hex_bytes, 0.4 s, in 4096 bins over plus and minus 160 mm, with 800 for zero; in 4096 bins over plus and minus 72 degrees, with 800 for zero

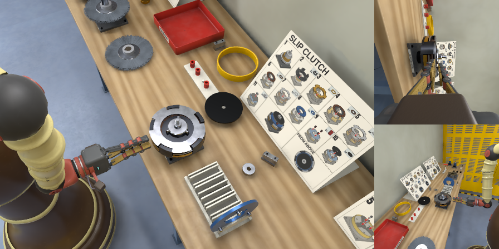R -140 857 484, 87 9 48, 8 -100 4, 8. Base. Camera 962, 0 84 54, 100 0 0

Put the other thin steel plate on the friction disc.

81280987C800800800EE8800800800
